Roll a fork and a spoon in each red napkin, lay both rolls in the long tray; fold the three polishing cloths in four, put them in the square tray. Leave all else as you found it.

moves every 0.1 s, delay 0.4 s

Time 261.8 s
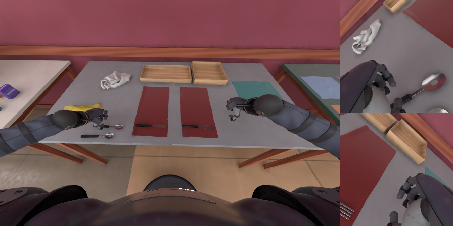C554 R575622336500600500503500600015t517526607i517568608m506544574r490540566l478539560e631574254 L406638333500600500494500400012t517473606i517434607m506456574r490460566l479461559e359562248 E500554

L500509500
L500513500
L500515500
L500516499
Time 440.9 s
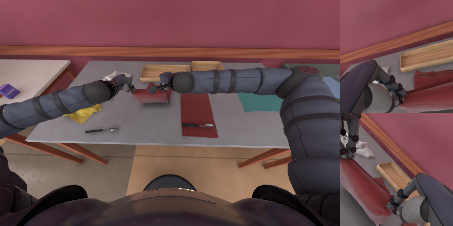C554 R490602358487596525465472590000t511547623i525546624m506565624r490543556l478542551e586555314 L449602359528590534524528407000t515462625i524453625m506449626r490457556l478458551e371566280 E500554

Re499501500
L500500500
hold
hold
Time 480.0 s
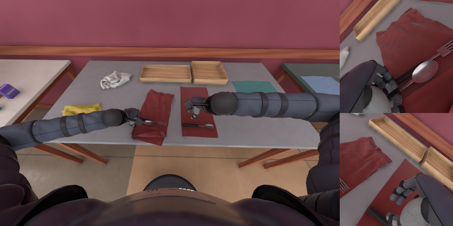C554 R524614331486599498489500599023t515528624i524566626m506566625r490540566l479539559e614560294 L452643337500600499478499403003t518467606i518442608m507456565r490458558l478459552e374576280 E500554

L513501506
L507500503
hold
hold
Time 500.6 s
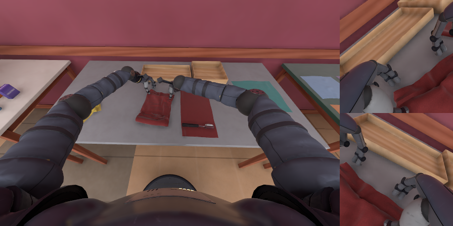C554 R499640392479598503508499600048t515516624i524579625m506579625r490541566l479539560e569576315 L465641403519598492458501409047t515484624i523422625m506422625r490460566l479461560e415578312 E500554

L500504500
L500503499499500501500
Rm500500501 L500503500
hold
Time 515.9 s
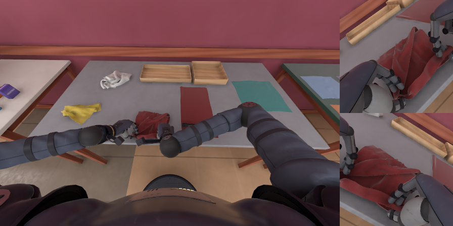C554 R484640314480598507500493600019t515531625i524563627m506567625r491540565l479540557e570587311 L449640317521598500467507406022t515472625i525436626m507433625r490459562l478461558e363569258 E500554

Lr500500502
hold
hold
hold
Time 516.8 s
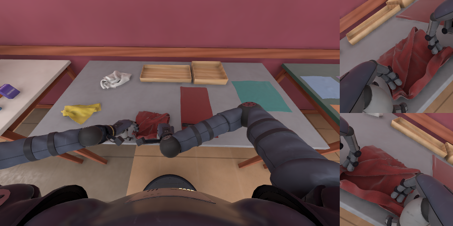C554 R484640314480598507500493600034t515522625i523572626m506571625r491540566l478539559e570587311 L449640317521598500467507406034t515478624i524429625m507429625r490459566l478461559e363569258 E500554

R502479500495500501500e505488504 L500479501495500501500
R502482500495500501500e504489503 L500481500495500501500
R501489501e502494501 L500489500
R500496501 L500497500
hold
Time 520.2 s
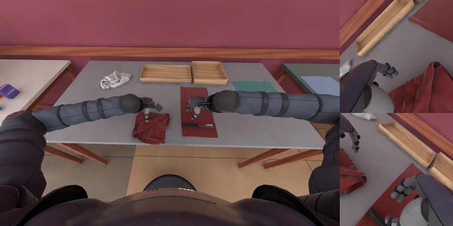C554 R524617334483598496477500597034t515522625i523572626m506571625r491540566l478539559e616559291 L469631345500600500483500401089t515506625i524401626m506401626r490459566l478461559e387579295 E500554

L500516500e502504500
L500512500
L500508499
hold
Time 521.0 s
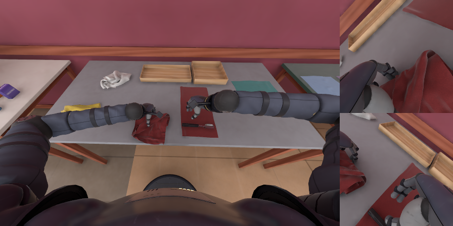C554 R524617334483598496477500597034t515522625i523572626m506571625r491540566l478539559e616559291 L469643345500600500483500401089t515506625i524401626m506401626r490459566l478461559e388583294 E500554

Lt500496500i500504500m500504500
hold
Li500504500m500504500
Lt500497500i500504500m500505500
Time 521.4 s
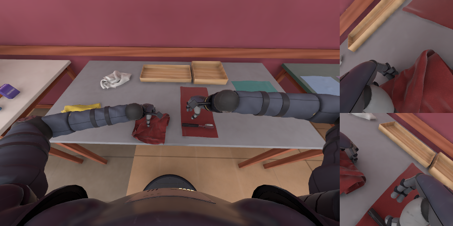C554 R524617334483598496477500597034t515522625i523572626m506571625r491540566l478539559e616559291 L469643345500600500483500401089t515506625i524401626m506401626r490459566l478461559e388584294 E500554

Lt500496500i500504500
Li500504500m500505500
L500500499t500497500i500504500m500505500
Lt500497500i500504500m500505500
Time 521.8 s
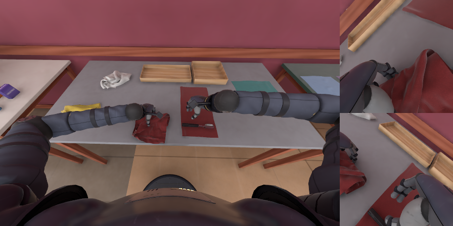C554 R524617334483598496477500597034t515522625i523572626m506571625r491540566l478539559e616559291 L469643345500600500483500401081t515502625i524406626m506405626r490459566l478461559e388584294 E500554

L500500499t500497500i500504500m500505500
L500500499t500497500i500504500m500505500
L500500499t500497500i500504500m500505500
L500500499t500497500i500504500m500505500
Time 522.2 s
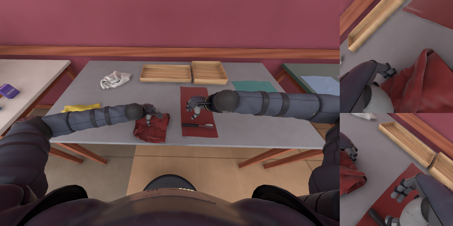C554 R524617334483598496477500597034t515522625i523572626m506571625r491540566l478539559e616559291 L469643345500600500483500401072t515498625i524411626m506411625r490459566l478461559e388584294 E500554

Lt500496500i500504500m500505500
Li500505500m500505500
Lt500496500i500505500m500505500
Lt500496500i500505500m500505500
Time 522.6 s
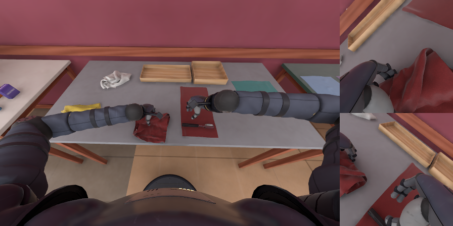C554 R524617334483598496477500597034t515522625i523572626m506571625r491540566l478539559e616559291 L469643344500600500483500401063t515495625i524416626m506417626r490459566l478461559e388584294 E500554

Lt500496500i500505500m500506500
Lt500496500i500505500m500506500
Lt500495500i500506500m500506500
Lt500495500i500506500m501506500
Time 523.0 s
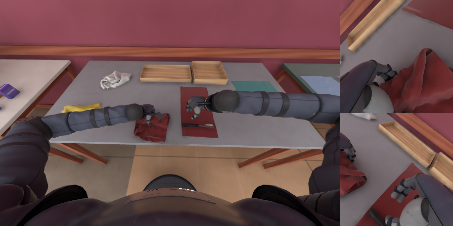C554 R524617334483598496477500597034t515522625i523572626m506571625r491540566l478539559e616559291 L469643344500600500483500401054t515492625i524422626m506423626r490459566l478461559e388584294 E500554

Lt500495500i500506500m501506500
Lt500494500i500506500m500506500
Lt500494500i500506500m500506500
Lt500493500i500506500m500506500
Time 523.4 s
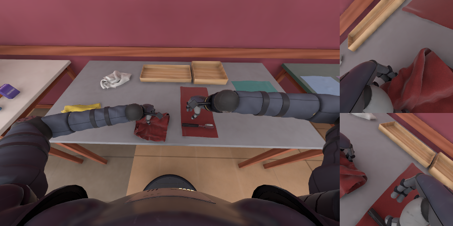C554 R524617334483598496477500597034t515522625i523572626m506571625r491540566l478539559e616559291 L469643344500600500483500401044t515488625i524428626m506431626r490459566l478461559e388584294 E500554

Lt500493500i500506500m500506500
Lt500492499i500507499m500506499
Lt500492499i500507499m500507499
Lt501494499i500506499m500507499
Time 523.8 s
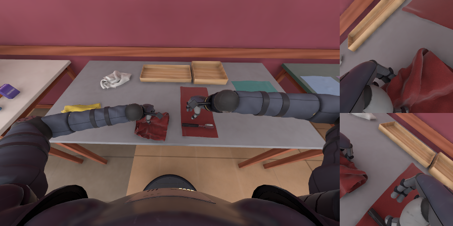C554 R524617334483598496477500597034t515522625i523572626m506571625r491540566l478539559e616559291 L469643344500600500483500401031t515483625i524435626m506438626r490459566l478461559e388584294 E500554

Lt501497500i500506500m499507499
Li499506500m499503499
L500500499i499507499
L500497499i499508498
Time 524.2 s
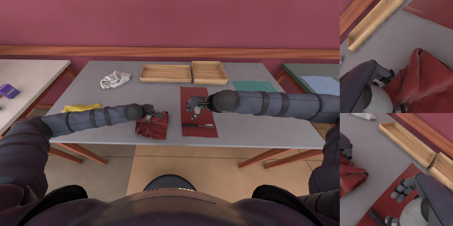C554 R524617334483598496477500597034t515522625i523572626m506571625r491540566l478539559e616559291 L469643344500600500483500401021t514479625i524442626m507443626r490459566l478461559e388584294 E500554

L499493500t501489498i499505498m500505498r500500499
L500491501t501484497i498506498m500507497r500500497l501500498
L500490501t501481496i498507497m499508496
L500490501m499508496r500500497l501500497
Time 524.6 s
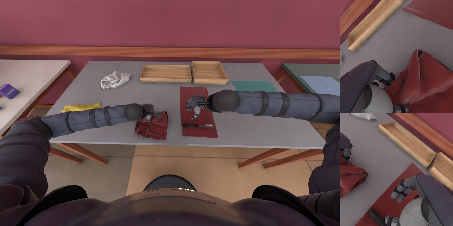C554 R524617334483598496477500597034t515522625i523572626m506571625r491540566l478539559e616559291 L469643344500600500483500401021t515481625i524446627m506445627r490459566l478461559e388584294 E500554

L500490501r500500497
L500490501t502483497l500500498
L500491501r500500497l500500498
L500495500l500499498
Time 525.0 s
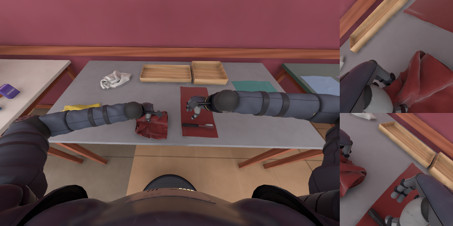C554 R524617334483598496477500597034t515522625i523572626m506571625r491540566l478539559e616559291 L469640344500600500483500401019t514480625i525447626m507445627r490459564l479461558e388582294 E500554

Lr499500497l500499498
Ll500499498
Lm499509496r500499498l500499498
Lr500499498
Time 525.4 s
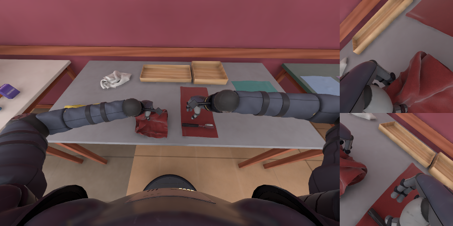C554 R524617334483598496477500597034t515522625i523572626m506571625r491540566l478539559e616559291 L469636345500600500483500401018t514480625i525447626m506445627r491460561l479461555e387581295 E500554

L500496502l500499499
L500492504r500499499l500499499
L501487507t502482497
L501483509r500499499
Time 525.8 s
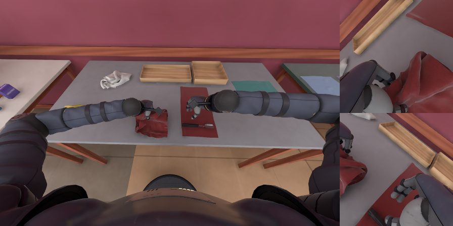C554 R524617334483598496477500597034t515522625i523572626m506571625r491540566l478539559e616559291 L469635345500600500483500401018t514480625i525447626m506446627r490459558l478459552e387581295 E500554

L501482511r499499499
L501483511e503489507
L501483513e504488508
L501484515
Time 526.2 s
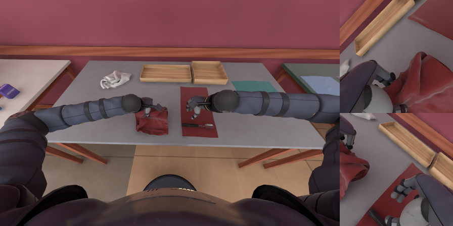C554 R524617334483598496477500597034t515522625i523572626m506571625r491540566l478539559e616559291 L469631347500600500483500401018t514480625i525447626m506446627r490458556l478458551e388579296 E500554

L501486515
L500487516
L500487517
L501487517
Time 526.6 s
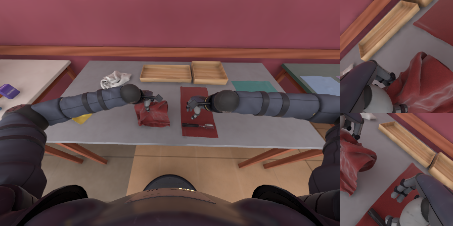C554 R524617334483598496477500597034t515522625i523572626m506571625r491540566l478539559e616559291 L469624353500600500483500401018t514480625i525447626m506446627r489457556l478458551e389575298 E500554

L501490514
L501493510
L500496505
hold
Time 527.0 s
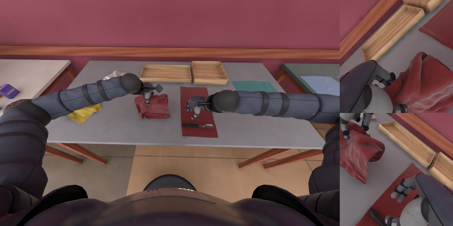C554 R524617334483598496477500597034t515522625i523572626m506571625r491540566l478539559e616559291 L470618360500600499483499401018t514480625i525447626m506446627r489457556l478458551e391572301 E500554

L500499500
hold
hold
hold
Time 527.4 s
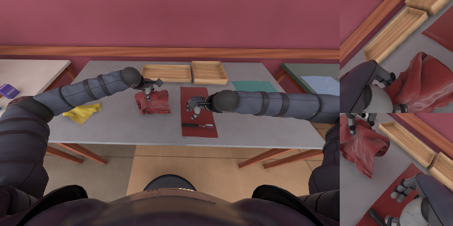C554 R524617334483598496477500597034t515522625i523572626m506571625r491540566l478539559e616559291 L470615364500600499483499401018t514480625i525447626m506446627r489457556l478458551e393571303 E500554

hold
hold
hold
hold
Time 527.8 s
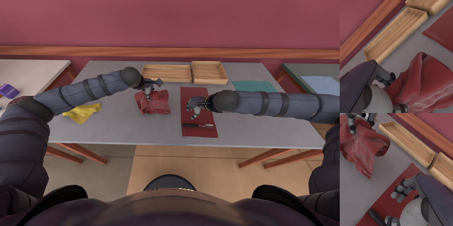C554 R524617334483598496477500597034t515522625i523572626m506571625r491540566l478539559e616559291 L470615364500600500483500401018t514480625i525447626m506446627r489457556l478458551e393571303 E500554

hold
hold
hold
hold
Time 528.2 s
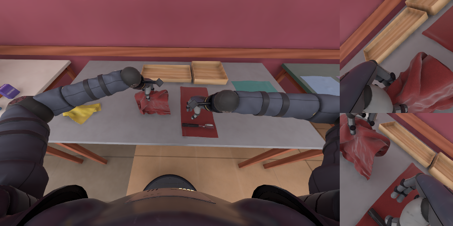C554 R524617334483598496477500597034t515522625i523572626m506571625r491540566l478539559e616559291 L470615364500600500483500401018t514480625i525447626m506446627r489457556l478458551e393571303 E500554

hold
hold
hold
hold
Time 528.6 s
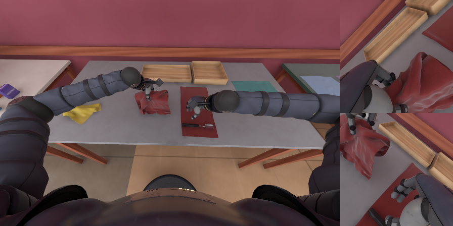C554 R524617334483598496477500597034t515522625i523572626m506571625r491540566l478539559e616559291 L470615364500600500483500401018t514480625i525447626m506446627r489457556l478458551e393571303 E500554

hold
hold
hold
hold
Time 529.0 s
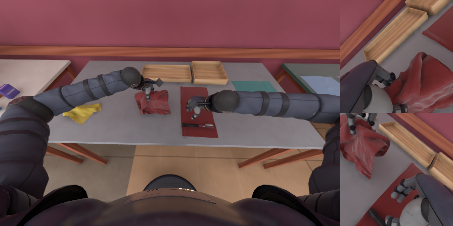C554 R524617334483598496477500597034t515522625i523572626m506571625r491540566l478539559e616559291 L470615364500600500483500401018t514480625i525447626m506446627r489457556l478458551e393571303 E500554

hold
L500499505
L501499510502500500500
L501498515503500500500
L501498517503499500500
L502498518503500499500
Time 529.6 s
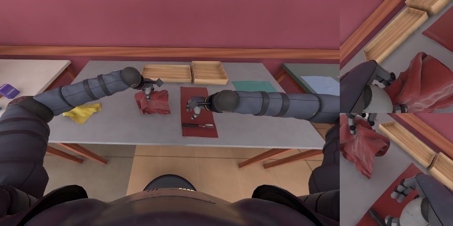C554 R524617334483598496477500597034t515522625i523572626m506571625r491540566l478539559e616559291 L470615364500600500483500401018t514480625i525447626m506446627r489457556l478458551e393571303 E500554

L502498519503500499500
L502501518503500499500e506500504
L502505516503500500500e506500504
L501511511e506503503
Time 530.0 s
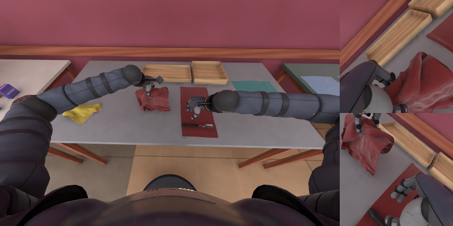C554 R524617334483598496477500597034t515522625i523572626m506571625r491540566l478539559e616559291 L470615370500600503484503401018t514480625i525447626m506446627r489457556l478458551e395571305 E500554

L501515504499500500500
L500514495494500501500
L499511488490500502500
L498509486489500502500
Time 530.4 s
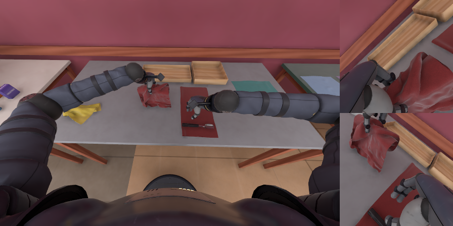C554 R524617334483598496477500597034t515522625i523572626m506571625r491540566l478539559e616559291 L471616378501600507483507402018t514480625i525447626m506446627r489457556l478458551e398571307 E500554

L498509485488500502500
L499509485488500502500
L499509486488500502500
L499509486487500502500
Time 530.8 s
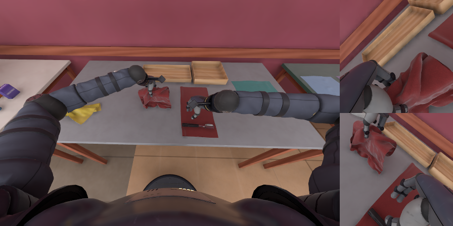C554 R524617334483598496477500597034t515522625i523572626m506571625r491540566l478539559e616559291 L471622377500600499483499401018t514480625i525447626m506446627r489457556l478458551e400572307 E500554

L499509487487500502500
L499509488488500502500
L500509488488500502500
L500509487487500502500
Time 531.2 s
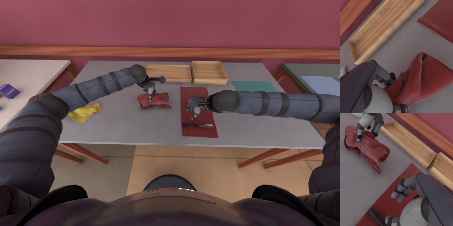C554 R524617334483598496477500597034t515522625i523572626m506571625r491540566l478539559e616559291 L470626369497598481484480403018t514480625i525447626m506446627r489457556l478458551e402573308 E500554

L499509487487500502500
L499509488488500502500
L499508488488500503500e509500504
L499508488488500503500e511500505
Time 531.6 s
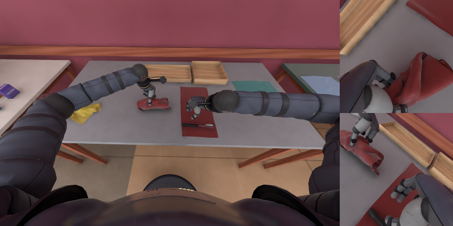C554 R524617334483598496477500597034t515522625i523572626m506571625r491540566l478539559e616559291 L470630363494592462484462409018t514480625i525447626m506446627r489457556l478458551e405574310 E500554

L499507489488500502500e510503503
L499508488487500502500e511504503
L499508488488500502500
L499506491491500502500
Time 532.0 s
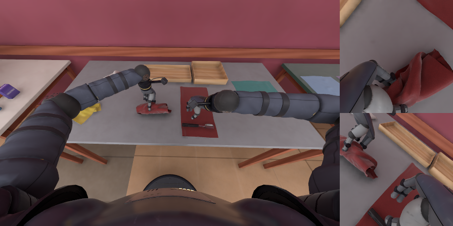C554 R524617334483598496477500597034t515522625i523572626m506571625r491540566l478539559e616559291 L469634357491583445486444418018t514480625i525447626m506446627r489457556l478458551e409575311 E500554

L500504494494500501500
hold
L500500499499500500500
hold
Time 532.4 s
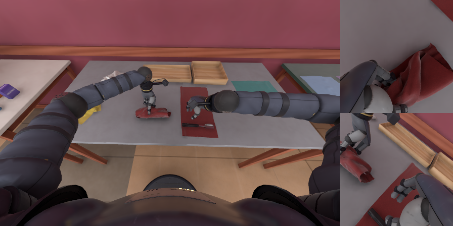C554 R524617334483598496477500597034t515522625i523572626m506571625r491540566l478539559e616559291 L469637351489571430488429430018t514480625i525447626m506446627r489457556l478458551e413576312 E500554

hold
hold
L500501499498500500500
L500503499496500501500
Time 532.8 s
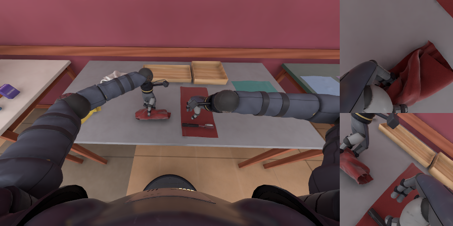C554 R524617334483598496477500597034t515522625i523572626m506571625r491540566l478539559e616559291 L469638349488566426489425434018t514480625i525447626m506446627r489457556l478458551e415577313 E500554

L500505500495500501500
L500506500494500501500
L501506502494500501500
L501505505494501501500
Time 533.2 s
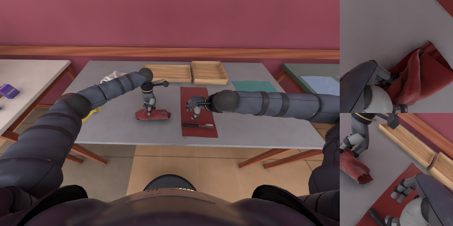C554 R524617334483598496477500597034t515522625i523572626m506571625r491540566l478539559e616559291 L469639349488565425489424436018t514480625i525447626m506446627r489457556l478458551e415577313 E500554

L501503504495501501500
L500502502497500501500
L500501501
hold
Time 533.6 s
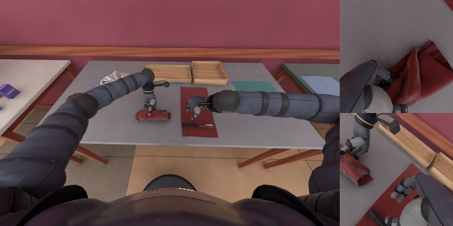C554 R524617334483598496477500597034t515522625i523572626m506571625r491540566l478539559e616559291 L469641349487558419490418443018t514480625i525447626m506446627r489457556l478458551e421579314 E500554

hold
hold
L499494501501500500500t501482497i497506498m500506497
L499487501503500499500t501491499i499495501m501495500r500501502l500501501
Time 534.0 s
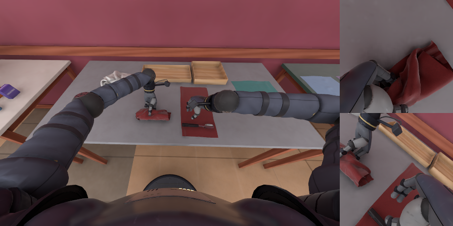C554 R524617334483598496477500597034t515522625i523572626m506571625r491540566l478539559e616559291 L469641350486554417491416447018t514481625i525447626m506447626r489457556l478458551e426579315 E500554

L500484501504500499500t501504499i501478501m501480500r501502507l501501504
L500483501504500500500t501513499i501472500m500477498r500502506l501502508
L500483501503500500500t500515499i499479498m499476497l501502506
L500485501503500499500i498486498m499485499r500500502
L500491501t500503500i499494499m500493500r500500502l500500502
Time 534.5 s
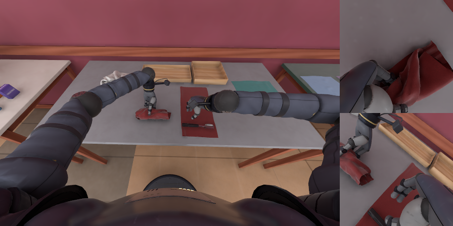C554 R524617334483598496477500597034t515522625i523572626m506571625r491540566l478539559e616559291 L469639351486556418490417445019t514479625i524445627m507444627r490458556l478458551e423577315 E500554

Lr500500502
Lr500500502l500500501
Lr500500502
hold
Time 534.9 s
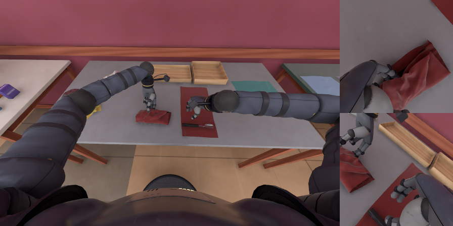C554 R524617334483598496477500597034t515522625i523572626m506571625r491540566l478539559e616559291 L469632351487561422490421440059t515491624i524418626m506416625r490460563l479461558e419575315 E500554

hold
L500498500504500499500t500508500i500492500m500492500
L500495500508500499500e485494497
L499492500512500499500
L499491500514500498500
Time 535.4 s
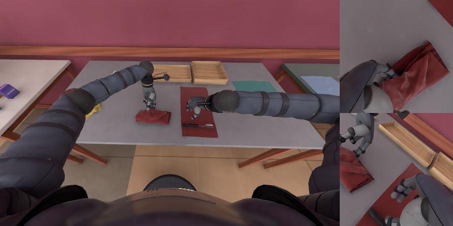C554 R524617334483598496477500597034t515522625i523572626m506571625r491540566l478539559e616559291 L469631351487561422489421440062t515492624i524415626m507414625r490460566l478461560e419574315 E500554

L500491500515500497500
L500491500515500497500
L500491500514500497500
L500491500514500497500
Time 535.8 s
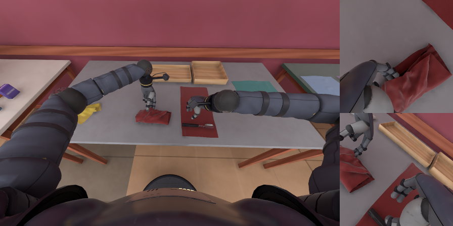C554 R524617334483598496477500597034t515522625i523572626m506571625r491540566l478539559e616559291 L469629352488572431488430429078t515499624i524407626m507407625r490460566l478461560e414572314 E500554

L500493500511500498500
L501496500507499499500
L500498500
hold
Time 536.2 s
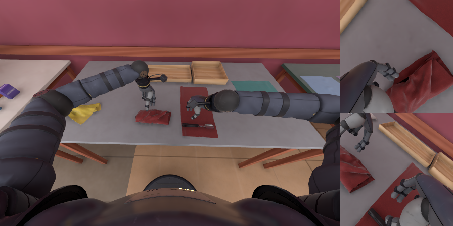C554 R524617334483598496477500597034t515522625i523572626m506571625r491540566l478539559e616559291 L469625353491586450485449415078t515500624i524407626m507406625r490460566l478461560e404571310 E500554

L500500500500501500500
hold
hold
hold
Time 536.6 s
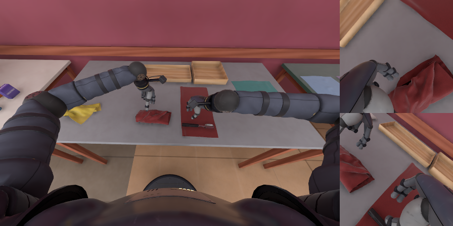C554 R524617334483598496477500597034t515522625i523572626m506571625r491540566l478539559e616559291 L469624353493590458486457411078t515500624i524407626m507406625r490460566l478461560e400571308 E500554

Rt500496501i500505501m499496498
Rt499486502i497516502m499483487
Rt500475500i496526500m499474469
Rt500472497i495526497m500478461
Rt500479497i494517496m501491470
Rt500489498m501499481
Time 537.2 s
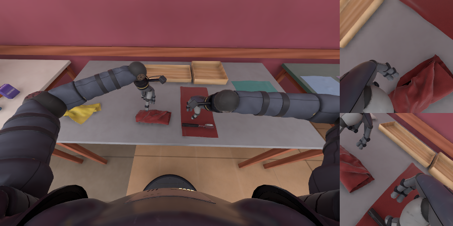C554 R524617334483598496477500597035t515521625i523573626m506570625r491540566l478539559e616559291 L469624353493590458485457411078t515500624i524407626m507406625r490460566l478461560e400571308 E500554

Rm501500491
hold
Rt500501500i500498501
R503502499500502499500t500509502i500485502
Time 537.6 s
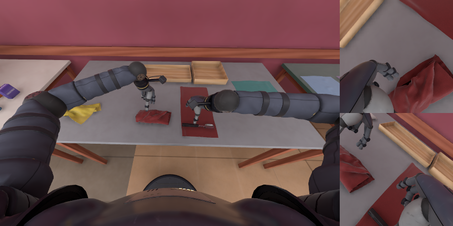C554 R524617334483598496477500597067t515491624i518603625m506543584r491540566l478539559e616559291 L469624353493590458485457411078t515500624i524407626m507406625r490460566l478461560e400571308 E500554

R506507499500505497500t500515501i500483499
R510511498501508496500t500514498i500487496
R513514498501511494500t500511494i500489486
R515516497501512493500t501510488i501489484
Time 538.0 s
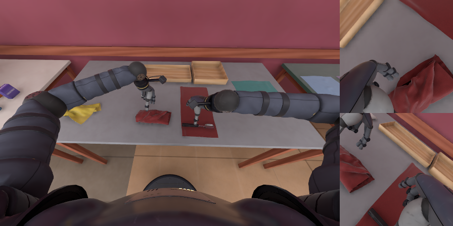C554 R524617334483598496477500597071t515488623i515605624m507543575r491540566l478539559e616559291 L469624353493590458485457411078t515500624i524407626m507406625r490460566l478461560e400571308 E500554

R514517497501512494500t501510485i501490488
R512519497500510495500t501512488i501491495e495506504
R509521498500507495500t501512494
R506522499500505496500t501510498i501495500
